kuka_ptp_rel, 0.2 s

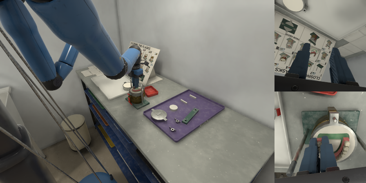R joints -35 36 54 2 -90 -147, 539 113 116, -2 4 -100, 3 -100 -4, 9. L joints 20 -2 135 0 -99 -2, 466 357 290, 54 19 -82, -32 95 1, 38. Torso joints 842. Base. Camera -2 -529 580, 56 65 -52, 73 -68 -6

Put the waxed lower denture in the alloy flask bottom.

R: PTP_REL {A1 0.00, A2 0.57, A3 -2.45, A4 0.00, A5 1.80, A6 -0.07}
R: GRIP(6.5)
L: PTP_REL {A1 0.08, A2 0.18, A3 -0.34, A4 0.06, A5 0.08, A6 -0.05}
